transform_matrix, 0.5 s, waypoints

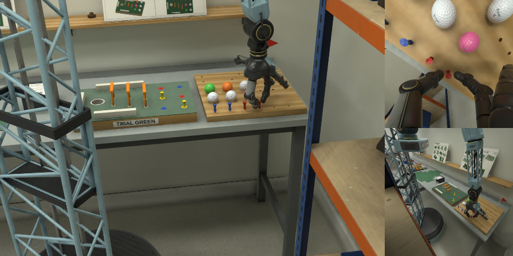R 598 -372 34, 8 -2 -100, 98 -19 9, 22, tips 0 -24 176, 30 121 160, 0 22 178, -30 125 157. Base. Camera -860 -1033 832, 73 48 -50, 53 -85 -3
matrix: 0.189 0.978 0.084 0.598 0.982 -0.189 -0.016 -0.372 0.000 0.085 -0.996 0.034; gripper: 0.022; thumb: 0.000 -0.024 0.176; index: 0.030 0.121 0.160; middle: 0.000 0.022 0.178; ring: -0.030 0.125 0.157
base: 0.000 0.000 0.000

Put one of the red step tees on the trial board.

matrix: 0.189 0.978 0.085 0.597 0.982 -0.189 -0.017 -0.372 -0.001 0.087 -0.996 0.027; gripper: 0.000; thumb: 0.000 -0.012 0.176; index: 0.030 0.125 0.157; middle: 0.000 0.010 0.178
